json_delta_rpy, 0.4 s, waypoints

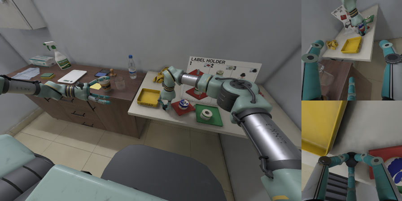R 569 33 24, 0 1 -100, -6 -100 -1, 22, tips 0 -16 145, 13 9 145, -21 11 147. L 464 371 161, 50 -81 -30, -85 -53 1, 142, tips 0 82 147, 71 -41 147, -71 -41 147. Base. Camera 104 23 546, 67 17 -72, 25 -97 0

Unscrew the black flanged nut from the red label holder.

{"right": {"position": {"x": -0.2, "y": -0.3, "z": -2.3}, "rotation": {"roll": -0.2, "pitch": 0.1, "yaw": -0.4}, "grip": 0.19, "thumb": {"thumb_x": 0.0, "thumb_y": -3.5, "thumb_z": 0.2}, "index": {"index_x": 3.0, "index_y": 1.6, "index_z": 0.0}, "middle": {"middle_x": -3.1, "middle_y": 1.7, "middle_z": 0.3}}, "left": {"position": {"x": -0.2, "y": 0.0, "z": 0.1}, "rotation": {"roll": 0.1, "pitch": -0.1, "yaw": 0.0}}}
